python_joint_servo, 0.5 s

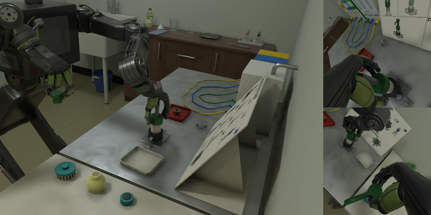R joints 68 75 -42 144 -100 87 -129, 341 -232 224, -1 0 -100, 97 26 -1, 30, tips 15 23 124, 24 68 126, 6 69 125, -10 43 56, -22 42 51. L joints 87 -4 -96 62 63 -110 132, 545 12 89, 0 0 -100, -35 -94 0, 57, tips 15 -11 124, 24 -83 126, 6 -83 125, -10 -40 66, -22 -40 59. Torso joints 378. Base. Camera 910 -747 563, -37 81 -46, 89 45 7
right.servo_j([1.190, 1.308, -0.731, 2.516, -1.748, 1.526, -2.257])
right.gripper.move(0.030)
right.move_thumb(0.015, 0.023, 0.124)
right.move_index(0.024, 0.068, 0.126)
right.move_middle(0.006, 0.069, 0.125)
right.move_ring(-0.010, 0.043, 0.056)
right.move_little(-0.022, 0.042, 0.051)
left.servo_j([1.518, -0.067, -1.669, 1.076, 1.102, -1.913, 2.307])
left.gripper.move(0.057)
left.move_thumb(0.015, -0.011, 0.124)
left.move_index(0.024, -0.083, 0.126)
left.move_middle(0.006, -0.083, 0.125)
left.move_ring(-0.010, -0.040, 0.066)
left.move_little(-0.022, -0.040, 0.059)
torso.move(0.378)
base.move(0.000, 0.000, 0.000)

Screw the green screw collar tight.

right.servo_j([1.191, 1.306, -0.730, 2.517, -1.747, 1.528, -2.255])
right.gripper.move(0.016)
right.move_thumb(0.017, 0.041, 0.120)
right.move_index(0.022, 0.058, 0.123)
right.move_middle(0.006, 0.062, 0.123)
left.servo_j([1.496, -0.144, -1.635, 0.897, 1.129, -1.986, 2.402])
left.move_index(0.024, -0.082, 0.126)
left.move_little(-0.021, -0.040, 0.059)
